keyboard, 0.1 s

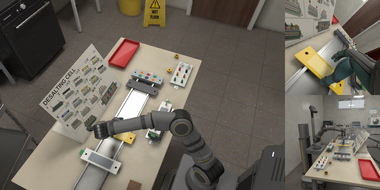R -135 981 516, -1 100 1, 41 0 91, 66, tips 13 0 105, 18 79 105, 4 79 105. Base. Camera 1033, 0 80 60, 100 0 0

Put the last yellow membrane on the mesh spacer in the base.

> f3 x1
